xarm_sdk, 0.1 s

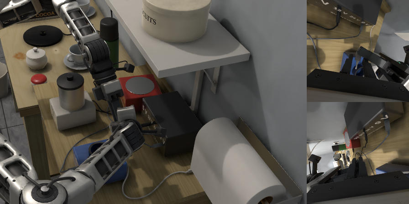R 455 -167 125, 30 81 -51, 0 -54 -84, 7. L 430 -157 125, 14 -54 -83, -1 -84 54, 29. Camera 130 -1008 954, 33 69 -64, 92 -38 6
right.set_servo_cartesian([455.4, -167.2, 125.4, -121.2, -9.3, -14.7])
right.set_gripper_position(52)
left.set_servo_cartesian([429.7, -157.4, 124.9, 147.0, -7.0, 4.2])
left.set_gripper_position(226)

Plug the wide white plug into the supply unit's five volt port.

right.set_servo_cartesian([454.9, -167.0, 125.2, -121.2, -9.2, -14.7])
right.set_gripper_position(0)
left.set_servo_cartesian([430.6, -157.6, 124.9, 147.0, -7.0, 4.7])
left.set_gripper_position(227)
